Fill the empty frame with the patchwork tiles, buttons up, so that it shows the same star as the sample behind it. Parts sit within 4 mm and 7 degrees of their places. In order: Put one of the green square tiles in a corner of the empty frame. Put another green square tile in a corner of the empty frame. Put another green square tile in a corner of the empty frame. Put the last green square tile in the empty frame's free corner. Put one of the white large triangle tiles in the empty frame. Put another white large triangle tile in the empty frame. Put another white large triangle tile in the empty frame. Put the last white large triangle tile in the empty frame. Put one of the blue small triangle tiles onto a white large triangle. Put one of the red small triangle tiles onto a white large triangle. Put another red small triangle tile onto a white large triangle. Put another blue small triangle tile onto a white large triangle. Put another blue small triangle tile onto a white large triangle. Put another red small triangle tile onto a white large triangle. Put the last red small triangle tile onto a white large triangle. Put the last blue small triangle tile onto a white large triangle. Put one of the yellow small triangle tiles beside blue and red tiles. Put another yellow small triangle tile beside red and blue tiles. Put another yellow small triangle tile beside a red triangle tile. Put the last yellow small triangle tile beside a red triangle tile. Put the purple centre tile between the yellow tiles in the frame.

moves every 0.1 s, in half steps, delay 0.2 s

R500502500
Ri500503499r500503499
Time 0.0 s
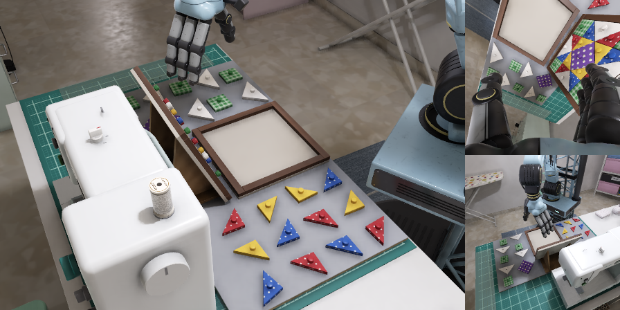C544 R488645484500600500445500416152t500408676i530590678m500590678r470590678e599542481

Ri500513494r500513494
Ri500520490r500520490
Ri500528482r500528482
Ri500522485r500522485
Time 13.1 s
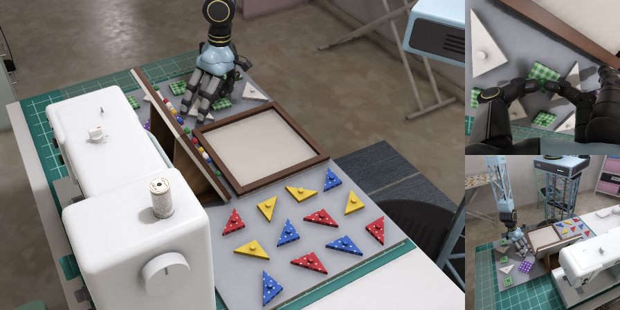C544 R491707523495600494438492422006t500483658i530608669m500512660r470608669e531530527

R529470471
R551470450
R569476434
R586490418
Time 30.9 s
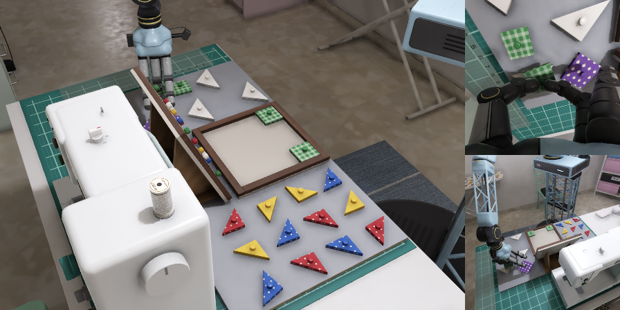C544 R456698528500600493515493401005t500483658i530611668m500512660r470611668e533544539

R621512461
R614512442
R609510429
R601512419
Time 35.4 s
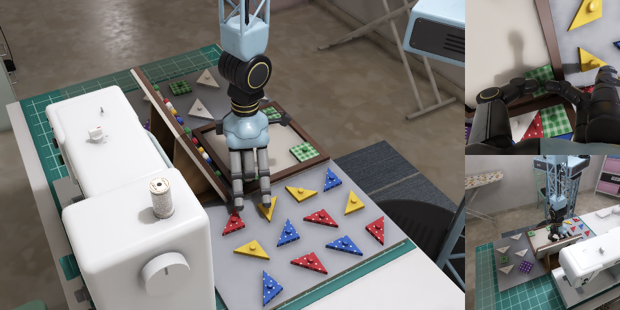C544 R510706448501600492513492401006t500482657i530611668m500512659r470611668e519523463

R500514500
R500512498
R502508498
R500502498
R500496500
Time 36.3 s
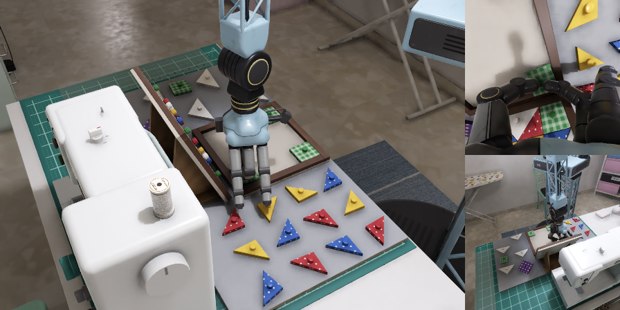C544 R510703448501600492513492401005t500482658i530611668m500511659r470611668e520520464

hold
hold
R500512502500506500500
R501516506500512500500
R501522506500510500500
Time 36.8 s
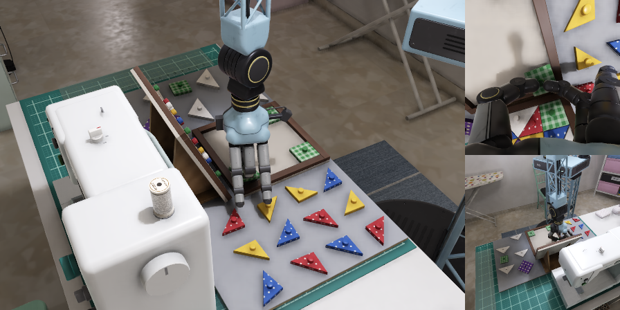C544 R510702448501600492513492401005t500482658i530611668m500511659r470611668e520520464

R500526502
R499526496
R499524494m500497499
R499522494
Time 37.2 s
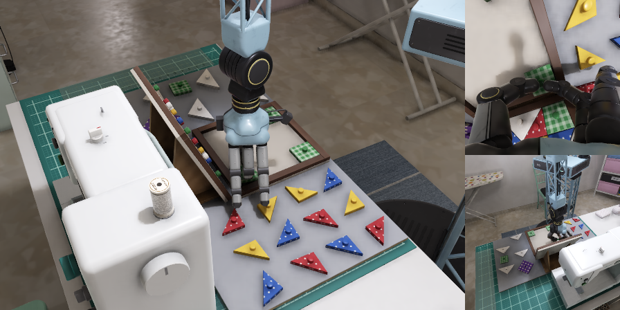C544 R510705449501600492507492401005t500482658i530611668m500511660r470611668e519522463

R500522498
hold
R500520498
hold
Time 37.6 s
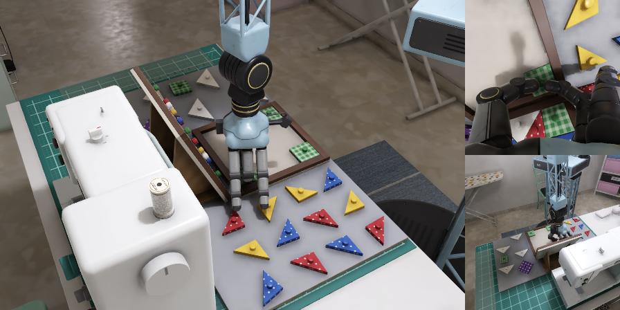C544 R510706448501600492507492401006t500482657i530611668m500512659r470611668e519523462

hold
R500518498
R502516500500502500500
R504516499
hold
R504518499
hold
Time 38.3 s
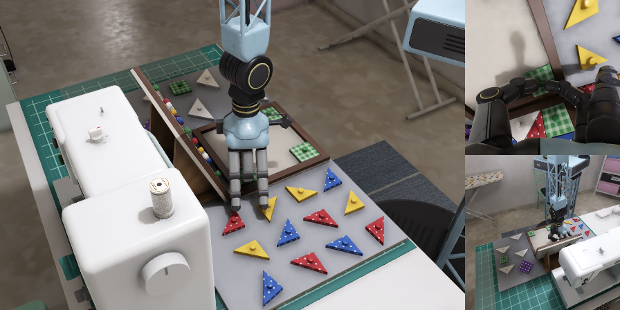C544 R510706448500600493506493400006t500482657i530611668m500512659r470611668e519523462

R502520500
hold
R502520500
hold
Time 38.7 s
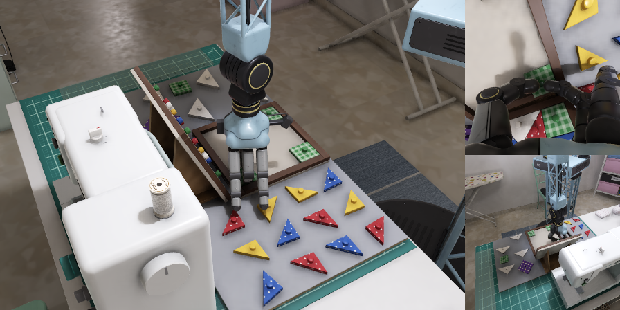C544 R510706448500600493506493400006t500482657i530611668m500512659r470611668e519523462

hold
R502518500
R504516501
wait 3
R502518500
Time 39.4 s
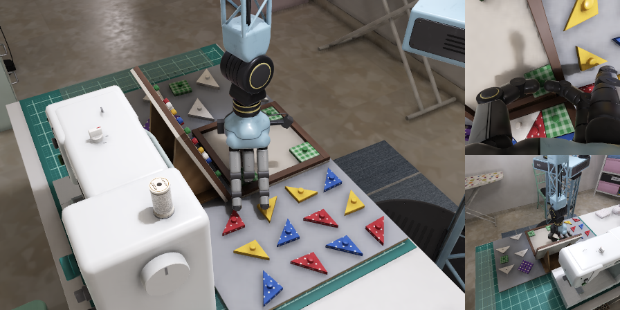C544 R510706448500600493506493400006t500483657i530611668m500512660r470611668e519523462

hold
hold
hold
hold
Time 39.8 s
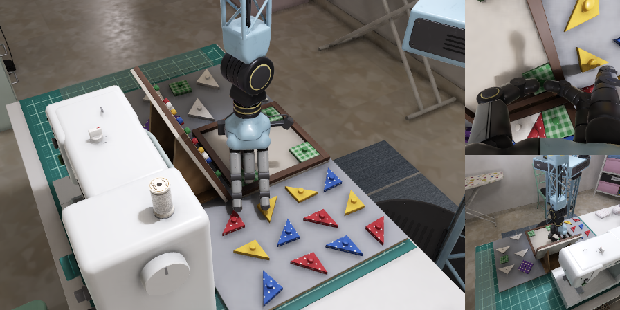C544 R511707448500600493506493400006t500483658i530611668m500512660r470611668e519524461

Rt500501500i500502498m500498499r500502498
R500510500t500499500i500501500m500499500r500501500
R500508500m500501500
R500504500i500502499r500502499
R500496498t500498500m500502500
R502490500t500496500i500507495m500506500r500507495
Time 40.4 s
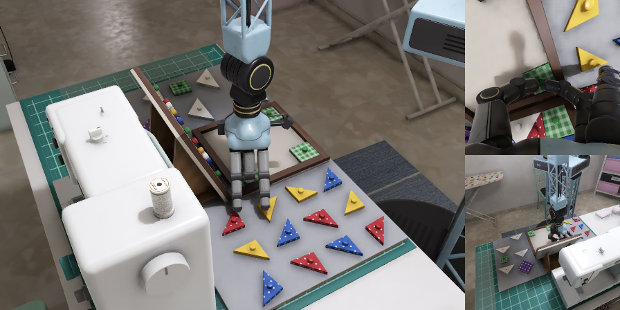C544 R511706448500600493506492400007t500482658i530611668m500512660r470611668e519523462

R505486515t500494500i500510492m500508500r500510492
R510486535t500496500m500507500
R513490561i500506495r500506495
R515496579i500505496r500505496
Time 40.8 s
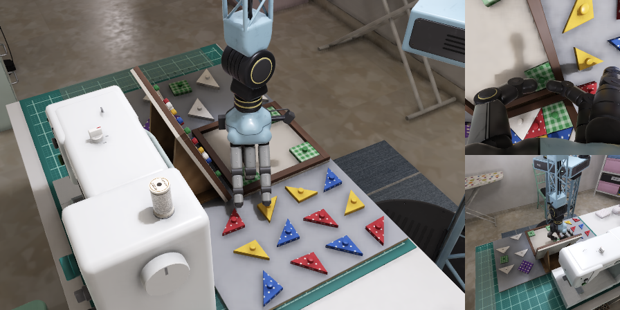C544 R511702451500600493506493400018t500477658i530618663m500519660r470618663e521519465

R508502594i500505496r500505496
R498506605500502500500i500504496r500504496
R491508608500510498500
R485510608500522500500
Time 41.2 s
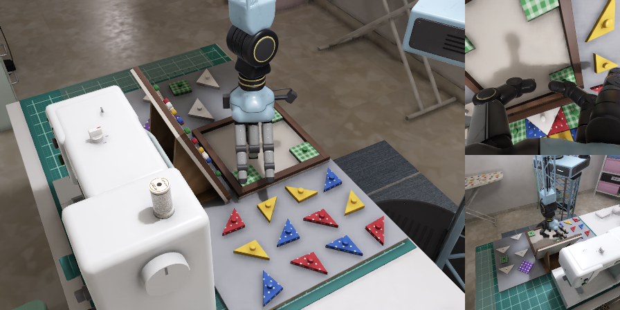C544 R513700468500600493506493400021t500477658i530622659m500521660r470622659e522517480

R480512607500538500500
R478512605500550500500
R472510606500560500500
R466508606500566500500
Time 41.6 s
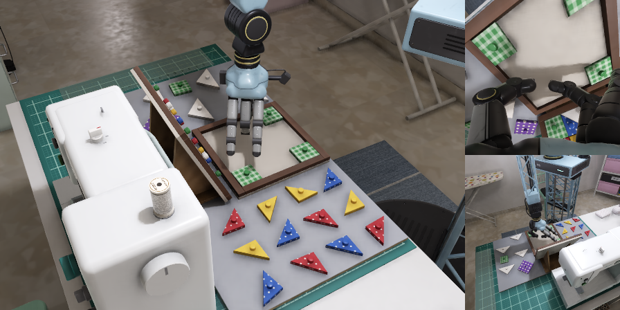C544 R510700489499600492483492402021t500476658i530624657m500521660r470624657e526518502

R460508599500568500500
R455506594500568500500
R448506591500568502500
R442504590500568502500
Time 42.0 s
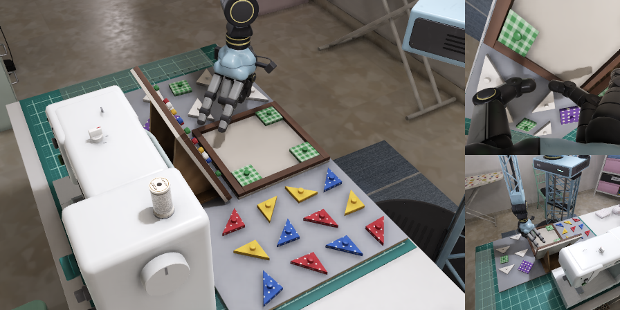C544 R502700510496600494441492420021t500476658i530624657m500521660r470624657e531519518

R435506586500568500500
R428506581500568500500
R420508575500568502500
R412508566502568502500
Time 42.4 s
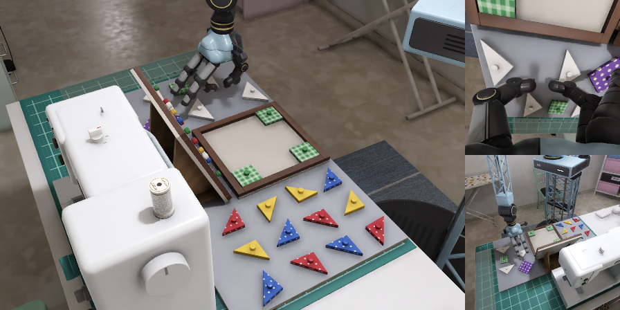C544 R490699527494600496410493456021t500476658i530624657m500521660r470624657e533522525

R411510554502566502500
R413512542502560500500
R426516528500550502500
R441522519500538502500
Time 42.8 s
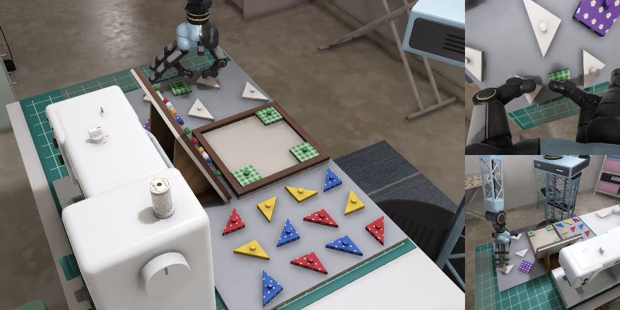C544 R472699539493600500400493501021t500476658i530624657m500521660r470624657e529529522

R459530511502526502500
R473538506502518502500
R484538501502510502500
R492532502
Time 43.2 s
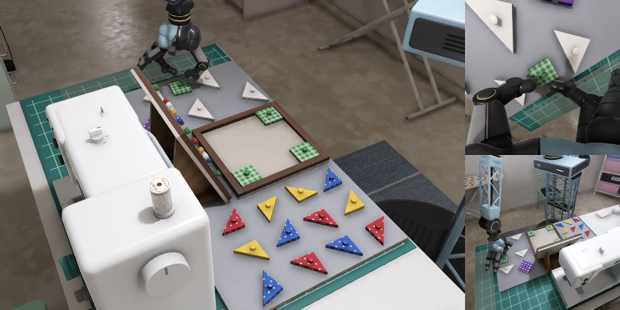C544 R463702542493600501403493522021t500476658i530624657m500521660r470624657e524536517

R496520501
R500514500500500500500
hold
hold
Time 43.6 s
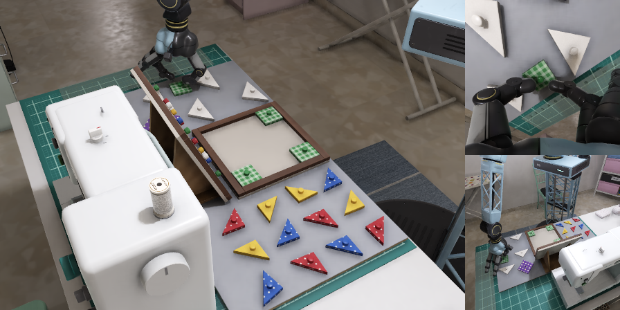C544 R462705542493600502403492524021t500476658i530624657m500521660r470624657e523539517

hold
R502520500t500504500m500497500
R504530499t500505500m500495500
R504530499t500505500
Rt500504500m500495500
Rt500503500m500495500
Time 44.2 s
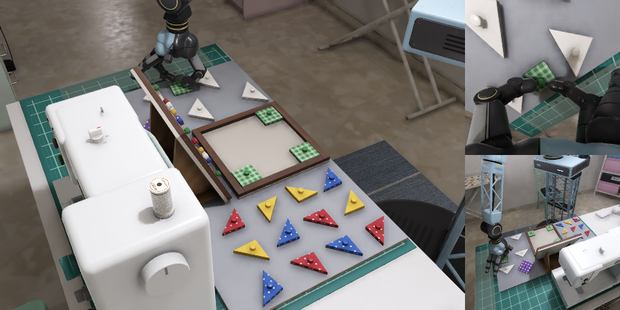C544 R462708542493600502403492524015t500480658i530624657m500518660r470624657e522541517

R502510500t500503500m500495500
Rt500504500m500495500
Rt500504500m500495500
Rt500500499m500498499
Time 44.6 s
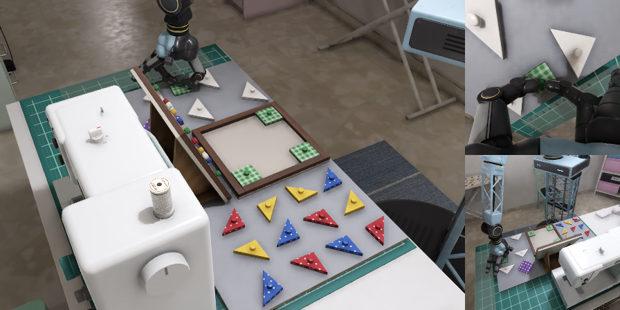C544 R462708542493600502403492524006t500483658i530624657m500512660r470624657e522541517

Rt500501498i500495505m500496497r500495505
Ri500493506r500493506
Ri500493506r500493506
Ri500494505m500497498r500494505
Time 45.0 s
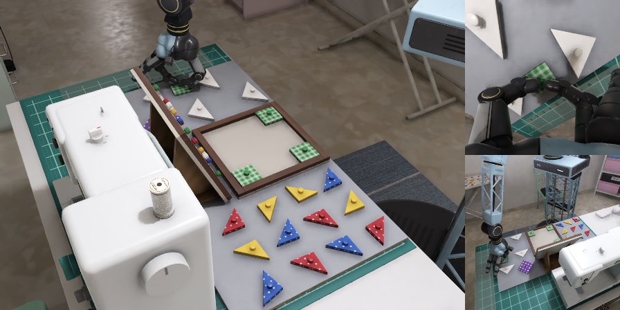C544 R462708542493600502403492524006t500483658i530623659m500512660r470623659e522541517

R500508500i500494505r500494505
R500504500
R502496500i500498501r500498501
R504488499500502500500
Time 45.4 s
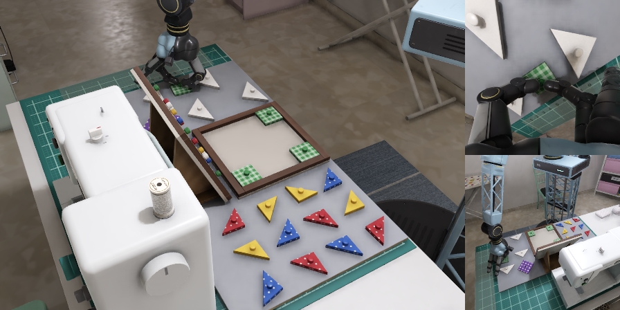C544 R462708542493600502403492524006t500483658i530615665m500512660r470615665e522541517

R508476488500512500500
R514466472500522500500
R525468447500538500500
R534478429500552500500
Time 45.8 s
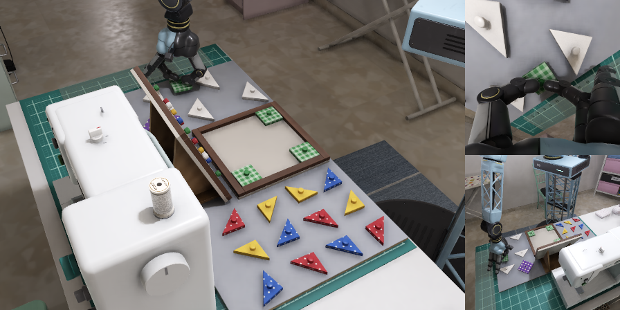C544 R463703541493600502405492529006t500483658i530609670m500512660r470609670e523535514

R542492413500564500500
R545498406500568500500
R549502403500570498500
R549506405500572498500
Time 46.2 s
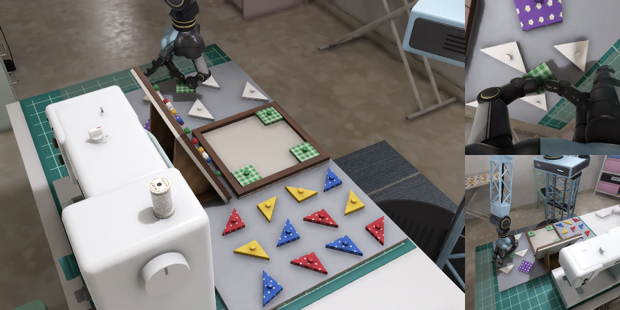C544 R470698526493600505422492562006t500483658i530609670m500512660r470609670e521526497

R547510406500572498500
R547514404500572498500
R547512406500568498500
R544510413502562498500
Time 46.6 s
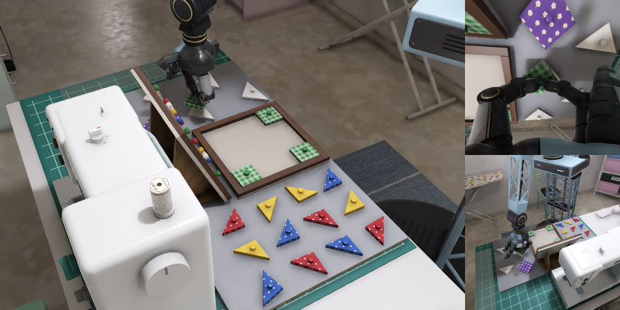C544 R480697507496600507462492592006t500483658i530608670m500512660r470609670e519522475

R538510428502552500500
R530516442500542500500
R521524463500528500500
R513528475500518498500
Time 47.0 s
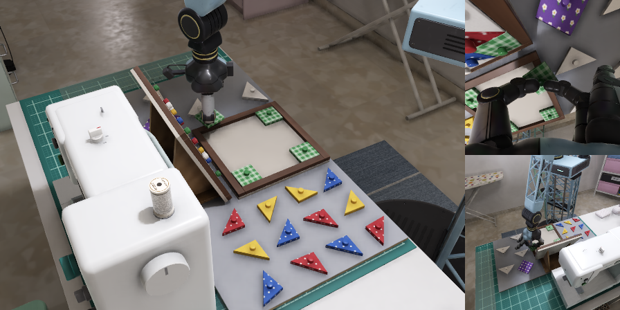C544 R488697491500600508502492600006t500483658i530608670m500512660r470608670e520521458

R507528486500508498500
R503524493500504500500
R502518500
hold
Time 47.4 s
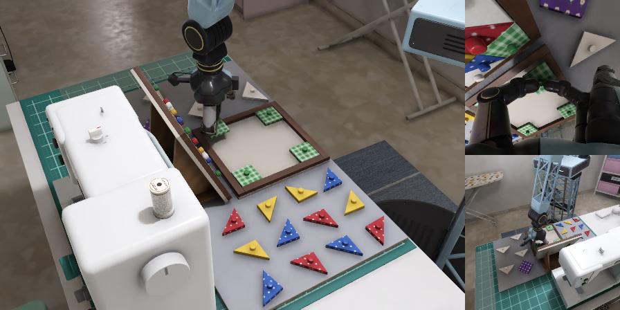C544 R491701486501600508514492599006t500483658i530608670m500512660r470608670e519524455

R500510500
hold
hold
R502516500500504500500
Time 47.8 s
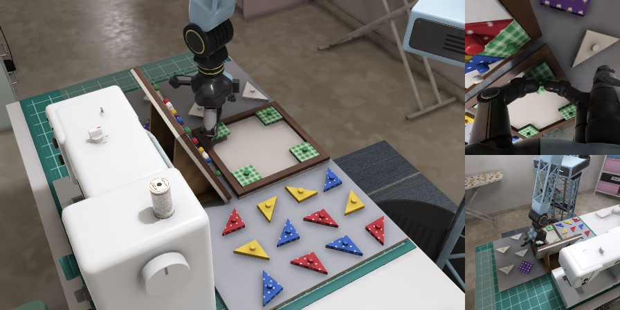C544 R491701486501600508514492599006t500483658i530608670m500512660r470608670e519525455

R502522498500508500500
R502526498
R500526500
R500526502
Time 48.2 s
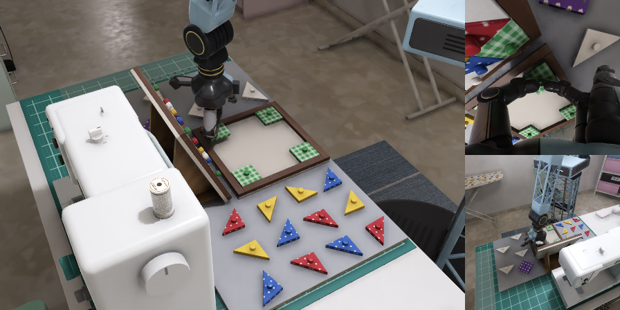C544 R491703486501600508518492598006t500483658i530608670m500512660r470608670e518526454

R497522503
R496518501
R498516500
hold
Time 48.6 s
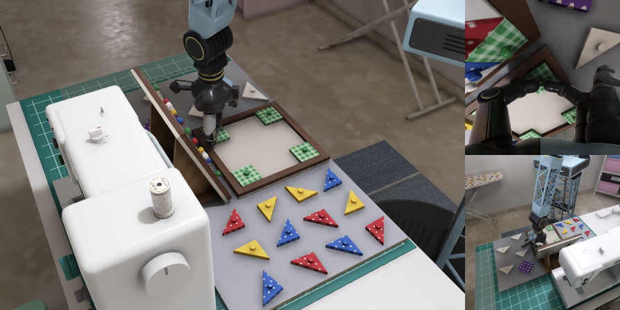C544 R490706486501600508518492598006t500483658i530608670m500512660r470608670e517529455

hold
hold
R500508500t500501499i500504498m500498499r500504498
R500506498t500500499i500501500m500499500r500501500
R500504498t500499500m500501500
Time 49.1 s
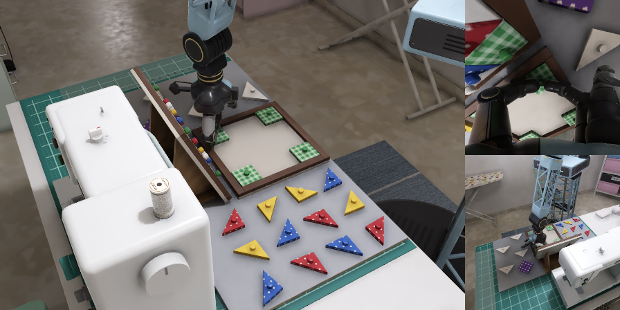C544 R490707486501600508518492598006t500483658i530609670m500512660r470609670e517529455

R500502498i500498502r500498502
R498496500t500498500i500497502m500502500r500497502
R498490502t500495500i500507495m500506500r500507495
R494488511500492500500t500494500i500512491m500508500r500512491
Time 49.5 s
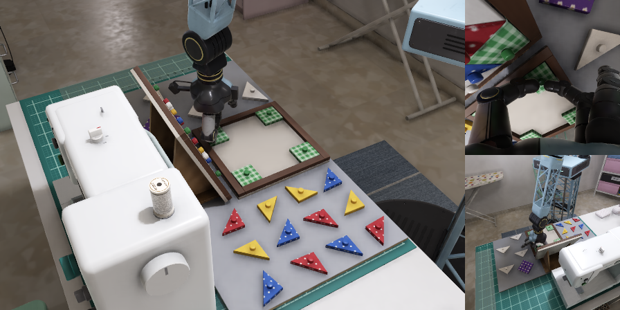C544 R490705486501600508518492598007t500482658i530609669m500513660r470609669e518528455

R491490523500480500500t500496500i500512491r500512491
R484494540500466500500i500506495r500506495
R479496554500456500500i500505496r500505496
R474500567500448500500i500508493r500508493
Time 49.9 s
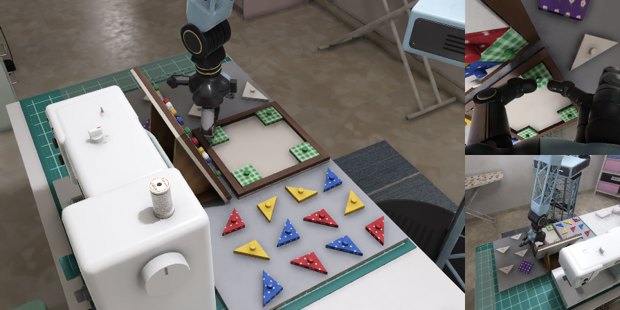C544 R489701489500600508509492599019t500477657i530617664m500520660r470617664e519525458

R471504574500444500500
R473508573500444498500i500505496r500505496
R476512567500448500500i500503497r500503497
R479514554498456500500
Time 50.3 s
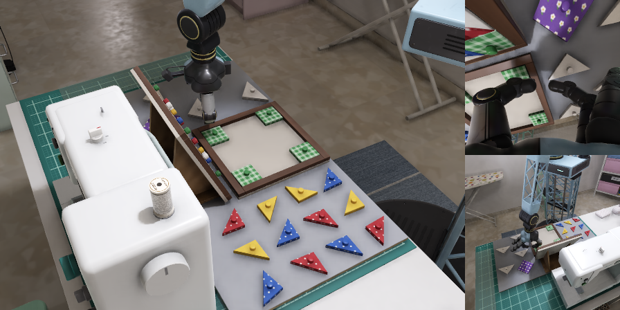C544 R483700502498600508473491596020t500477657i530622659m500521660r470623659e518524474

R483520543498464500500
R488526529500476500500
R494534518500484500500
R496536509500492502500
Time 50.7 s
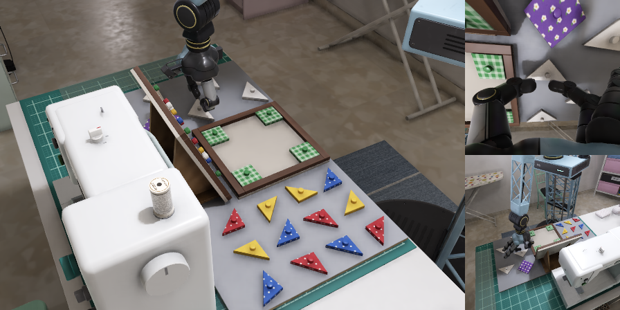C544 R479701512496600506446493584021t500477657i530625657m500521660r470625657e519526486

R500532508
R500522502
R500512500500500500500
R500510500
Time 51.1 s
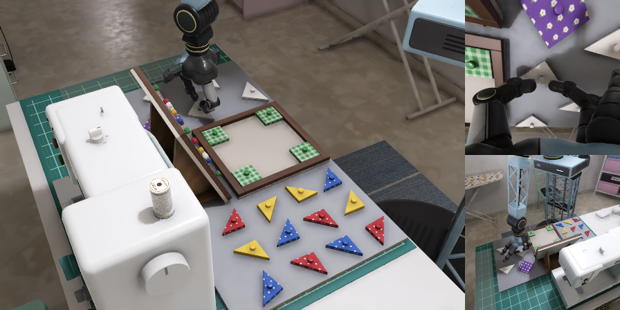C544 R479706514495600507441492581021t500477657i530625657m500521660r470625657e518530488

hold
hold
R500520498t500503500m500496500
R498528498t500505500m500495500
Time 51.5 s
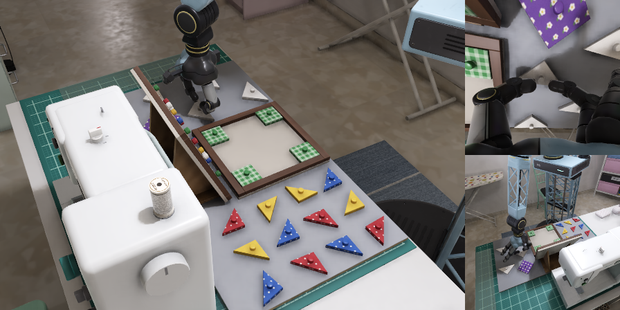C544 R479706514495600507441492581021t500477657i530625657m500521660r470625657e517530488

R498528500m500495500
R498518500t500504500m500495500
Rt500503500m500495500
R502510500t500503500m500495500
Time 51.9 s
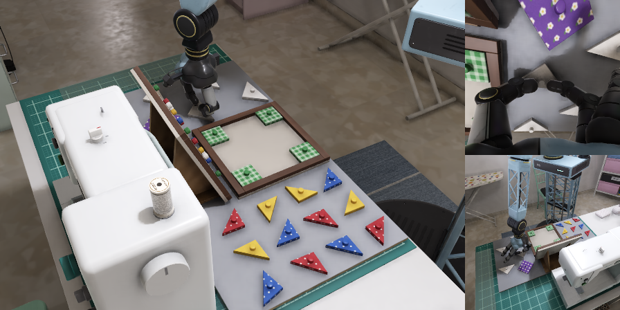C544 R478709514496600507441492581012t500481657i530625657m500516660r470625657e517533489

Rt500503500m500495500
Rt500499500m500499500
Rt500501499i500497502m500497498r500497503
Ri500493506m500496497r500493506
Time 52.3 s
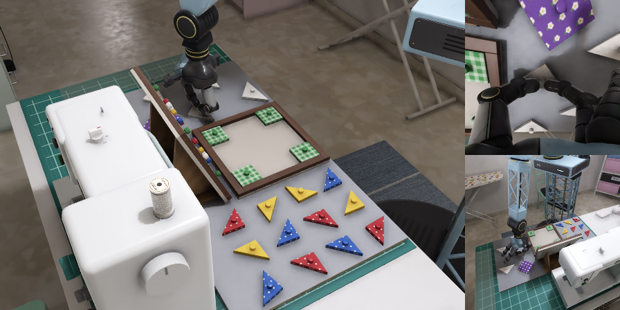C544 R478709514495600507441492581006t500483658i530625657m500512661r470625657e517533489

Rt500502499i500493506m500496498
R500508500i500493505r500493505
R500506500i500492506r500493505
R500500500i500492506r500492505
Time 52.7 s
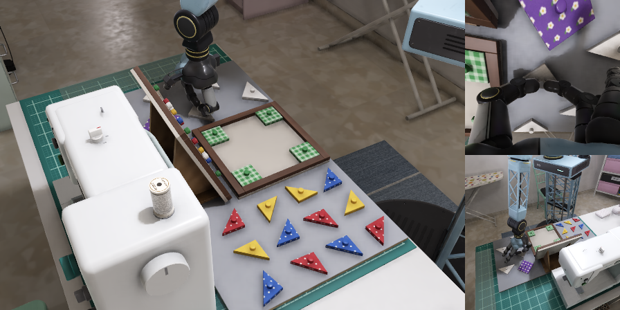C544 R478709514495600507441492581006t500483658i530618663m500512660r470618663e517533489

R500494500r500493505
R504482499500494500500i500495503r500495504
R511472494500484500500
R522468489500470500500
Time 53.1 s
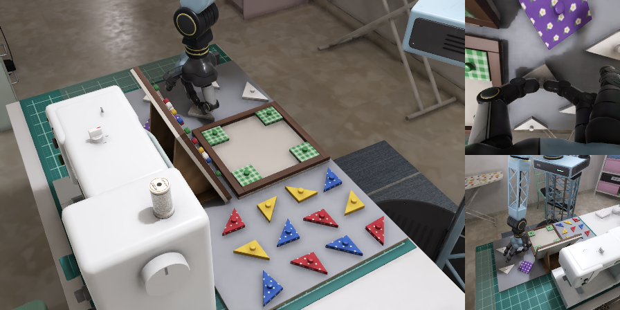C544 R479706514495600507440492580006t500482658i530610668m500511660r470610668e518530488

R533474483500456500500
R542484478500444500500
R548494477500436498500
R552502476500432498500
